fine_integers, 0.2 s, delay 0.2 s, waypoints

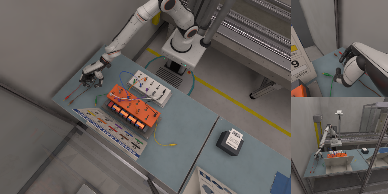R 732 -337 90, 55 25 -79, 53 -84 11, 13, tips 24 43 155, 25 91 157, 9 62 106, -14 57 94, -30 56 85. Base. Camera 943 160 1113, -32 -14 -94, -53 85 5
73216,-33661,9012,-27763,-8521,-9751,1255,2435,4253,15470,2488,9092,15661,886,6185,10560,-1386,5712,9375,-3023,5559,8493,0,0,0

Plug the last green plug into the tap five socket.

73617,-33172,8612,-26914,-9620,-9043,1227,2442,4260,15470,2495,9057,15655,864,6226,10570,-1388,5718,9323,-2931,5570,8475,4,-30,-5
